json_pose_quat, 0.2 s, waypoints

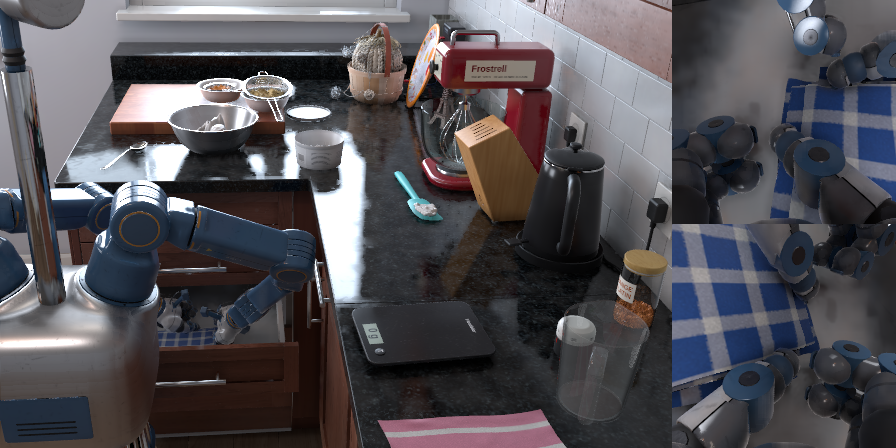R 385 -293 494, 53 44 -72, 85 -27 46, 5, tips 0 0 114, 15 27 95, -15 28 95. L 428 -225 493, 24 -72 -65, -97 -18 -16, 6, tips 0 0 114, 15 -28 96, -15 -28 95. Camera -1348 -396 1664, 89 -11 -44, -11 -99 3
{"right": {"position": [0.385, -0.293, 0.494], "rotation": [0.007, 0.706, 0.603, 0.371], "gripper": 0.005, "thumb": [0.000, 0.000, 0.114], "index": [0.015, 0.027, 0.095], "middle": [-0.015, 0.028, 0.095]}, "left": {"position": [0.428, -0.225, 0.493], "rotation": [0.208, 0.677, -0.604, 0.364], "gripper": 0.006, "thumb": [0.000, 0.000, 0.114], "index": [0.015, -0.028, 0.096], "middle": [-0.015, -0.028, 0.095]}}

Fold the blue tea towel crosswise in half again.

{"right": {"position": [0.383, -0.297, 0.493], "rotation": [0.007, 0.706, 0.603, 0.370], "gripper": 0.006, "thumb": [0.000, -0.001, 0.115], "index": [0.015, 0.028, 0.095]}, "left": {"position": [0.428, -0.224, 0.491], "rotation": [0.206, 0.679, -0.605, 0.362], "thumb": [0.000, 0.001, 0.115], "index": [0.015, -0.028, 0.095], "middle": [-0.015, -0.027, 0.095]}}
